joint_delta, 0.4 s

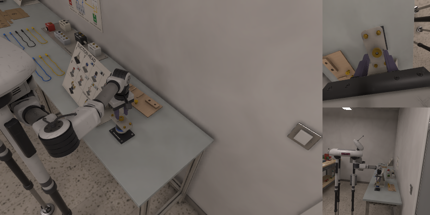R joints 110 106 -86 125 -74 85 122, 505 -278 148, -2 1 -100, -95 31 2, 38. Torso joints 676. Base. Camera -53 -735 935, 64 29 -71, 50 -86 10

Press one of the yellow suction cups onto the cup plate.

R435540593401584589500494 B500500500
